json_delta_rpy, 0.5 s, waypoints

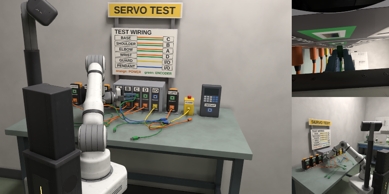R 679 180 115, 70 -72 0, 0 0 100, 13. Base. Camera -670 -654 557, 84 47 -27, 49 -87 2

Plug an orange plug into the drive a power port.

{"arm": {"position": {"x": 2.5, "y": -0.2, "z": 0.3}, "rotation": {"roll": 0.2, "pitch": -0.1, "yaw": 0.3}, "grip": 0.67}}
